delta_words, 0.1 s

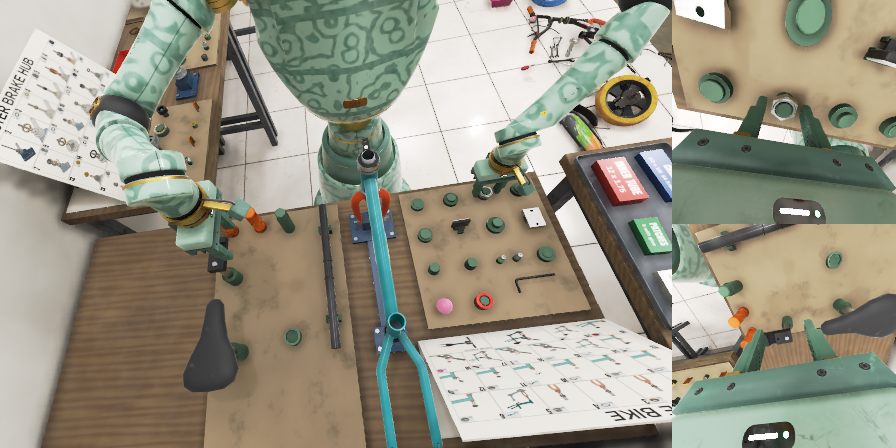R -276 513 226, 0 100 0, 10 0 -99, 54. L 314 759 441, 0 100 0, -99 0 -12, 47. Base. Camera 787, -11 90 43, 99 13 0

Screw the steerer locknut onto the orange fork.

R right 0 L right 0 close 40
